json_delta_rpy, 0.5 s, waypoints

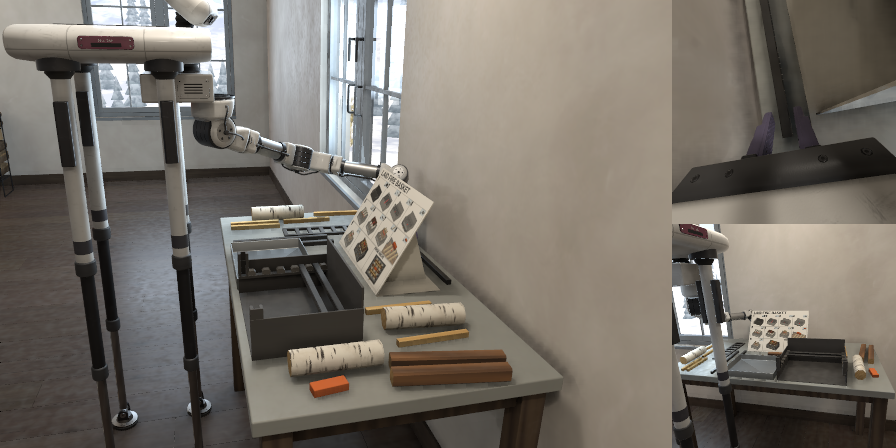R 868 -123 802, 0 -59 -81, -100 -1 0, 28. Base. Camera 182 -1728 1424, 24 92 -32, 97 -25 2

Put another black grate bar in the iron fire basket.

{"arm": {"position": {"x": 1.6, "y": -7.4, "z": -23.2}, "rotation": {"roll": 0.8, "pitch": -0.1, "yaw": -0.2}}}
